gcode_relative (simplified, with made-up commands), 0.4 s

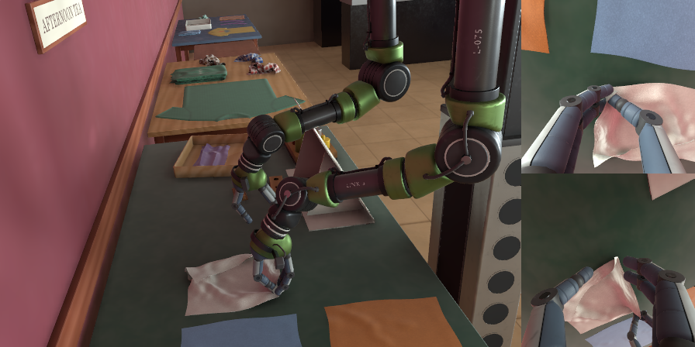R 398 -150 95, -15 6 -99, -93 34 16, 42, tips 0 -30 145, 12 29 147, -12 29 146. L 388 70 40, -5 0 -100, 100 2 -5, 0, tips 0 6 145, 12 -1 147, -12 -3 148. Base. Camera 479 959 743, -8 -90 -42, -99 12 -7

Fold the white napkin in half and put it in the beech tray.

T1 G91 G1 X-5.6 Y9.3 Z-5.1 A0.1 B-5.3 C-13.5 S33.4
T1 M100 (thumb) 0.0 2.0 0.6
T1 M100 (index) 0.0 -2.6 0.6
T1 M100 (middle) 0.0 -3.4 0.6
T2 G91 G1 X0.0 Y0.0 Z0.0 A0.0 B0.0 C0.0 S0.2
